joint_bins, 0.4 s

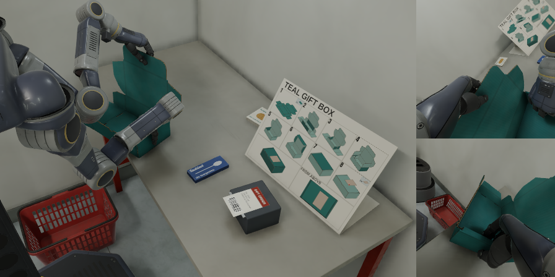R joints -41 30 32 70 23 -90 -81, 446 59 834, 0 4 -100, -8 100 4, 17, tips 13 23 124, 22 53 125, 4 57 122, -13 58 122, -28 57 109. L joints -41 58 63 110 -21 -103 -56, 514 177 1061, 10 -3 -99, -93 36 -11, 0, tips 17 -62 119, 19 -77 126, 1 -64 126, -13 -65 120, -27 -87 110. Torso joints 634. Base. Camera -60 -914 1774, 47 59 -66, 78 -62 0

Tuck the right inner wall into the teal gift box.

129 129 128 126 128 129 127 7 128 128 128 128 128 128 128 128 128 128 128 128 128 128 128 128 128 128 127 128 129 129 0 128 128 128 128 128 128 128 128 128 128 128 128 128 128 128 128 128 128 128
